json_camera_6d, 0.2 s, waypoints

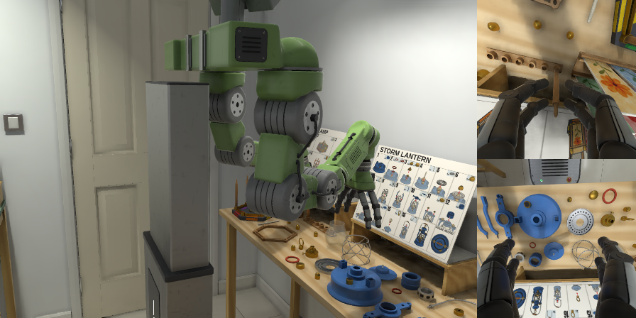R 367 178 1235, -2 98 20, -39 -19 90, 126, tips 18 -74 147, 18 74 147, -18 74 147, -18 -74 147. L 301 154 1762, 19 92 34, -59 -17 79, 24, tips 18 20 147, 18 -20 147, -18 -21 147, -18 20 147. Base. Camera 1431, 2 -98 -20
{"right": {"position": [0.367, 0.178, 1.235], "rotation": [-0.920, 0.064, -0.388, -0.393, -0.188, 0.900], "gripper": 0.126, "thumb": [0.018, -0.074, 0.147], "index": [0.018, 0.074, 0.147], "middle": [-0.018, 0.074, 0.147], "ring": [-0.018, -0.074, 0.147]}, "left": {"position": [0.301, 0.154, 1.762], "rotation": [-0.787, 0.352, -0.507, -0.586, -0.170, 0.792], "gripper": 0.024, "thumb": [0.018, 0.020, 0.147], "index": [0.018, -0.020, 0.147], "middle": [-0.018, -0.021, 0.147], "ring": [-0.018, 0.020, 0.147]}, "base": [0.000, 0.000, 0.000]}

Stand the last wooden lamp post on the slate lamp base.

{"right": {"position": [0.367, 0.178, 1.234], "rotation": [-0.920, 0.065, -0.387, -0.393, -0.189, 0.900], "gripper": 0.126, "thumb": [0.018, -0.074, 0.147], "index": [0.018, 0.074, 0.147], "middle": [-0.018, 0.074, 0.147], "ring": [-0.018, -0.074, 0.147]}, "left": {"position": [0.301, 0.158, 1.763], "rotation": [-0.786, 0.355, -0.506, -0.587, -0.171, 0.791], "gripper": 0.023, "thumb": [0.018, 0.019, 0.147], "index": [0.018, -0.020, 0.147], "middle": [-0.018, -0.021, 0.147], "ring": [-0.018, 0.020, 0.146]}, "base": [0.000, 0.000, 0.000]}
